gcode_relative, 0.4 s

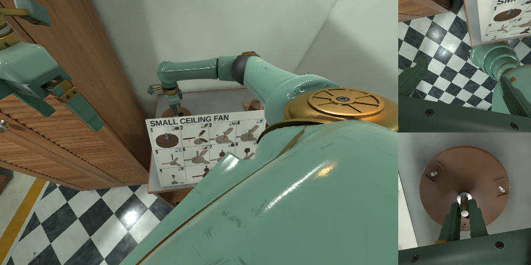R 532 -314 907, 1 0 -100, 90 -44 1, 14. L 404 -4 1208, 0 0 -100, -89 -46 0, 110. Base. Head -46 54. Camera 106 -53 1396, 40 -42 -81, -72 -70 0

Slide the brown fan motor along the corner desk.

T1 G91 G1 X0.0 Y0.9 Z4.8 A0.1 B0.4 C0.3 S0.0
